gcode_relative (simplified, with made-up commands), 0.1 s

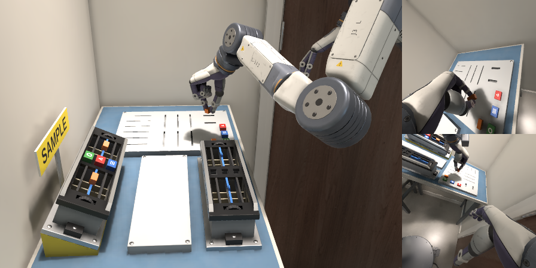R 332 44 138, -20 2 -98, 71 69 -13, 96, tips 15 -12 123, 21 106 124, 4 106 125, -13 107 122, -28 104 102. L 432 381 84, 0 0 -100, -96 -28 0, 1, tips 15 -36 124, 16 -58 125, 7 -45 62, -10 -42 56, -22 -41 51. Base. Camera -352 943 470, 74 -51 -44, -56 -83 1

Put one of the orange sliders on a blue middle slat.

T2 G91 G1 X-0.6 Y0.1 Z0.0 A0.0 B0.0 C0.0 S0.0
